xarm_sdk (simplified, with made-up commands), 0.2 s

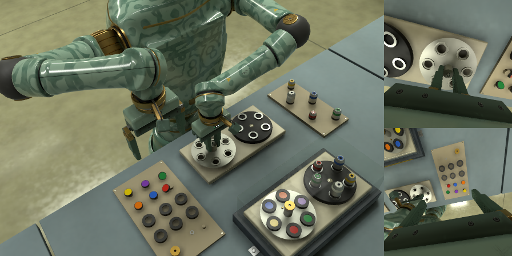R 436 -289 1145, 0 0 -100, 0 -100 0, 110. L 366 -90 906, 0 0 -100, 0 -100 0, 21. Camera 936 -494 1764, -58 34 -74, 58 81 -8
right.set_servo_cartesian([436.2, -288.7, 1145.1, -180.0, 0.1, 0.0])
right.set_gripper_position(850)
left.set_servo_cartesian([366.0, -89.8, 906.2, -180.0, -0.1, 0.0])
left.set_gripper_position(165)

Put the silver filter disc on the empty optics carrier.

right.set_servo_cartesian([436.4, -288.2, 1145.2, -180.0, 0.0, 0.0])
left.set_servo_cartesian([366.5, -89.0, 905.0, -179.8, -0.2, 0.0])
left.set_gripper_position(1)
